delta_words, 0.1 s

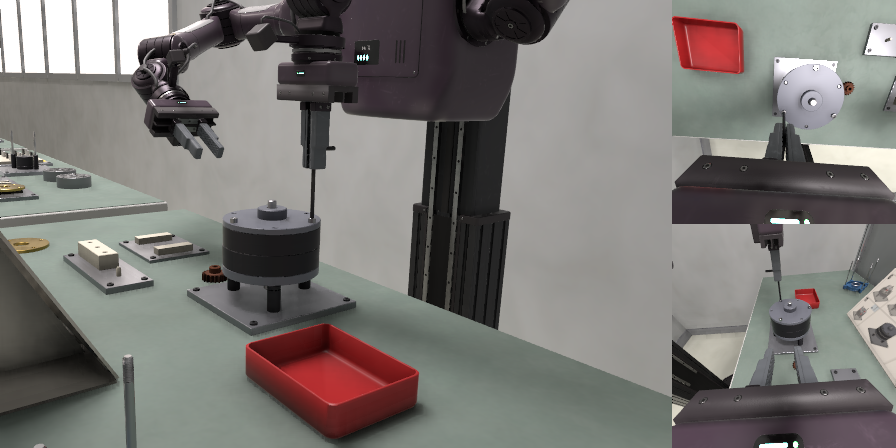R -205 102 962, 58 47 -67, -75 0 -66, 28. L -25 89 766, 0 100 0, -62 1 78, 5. Base. Camera 293, 1 22 98, 100 -4 0

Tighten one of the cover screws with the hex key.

R right 0 L right 1 down 2 cw 4 close 5 B500500500
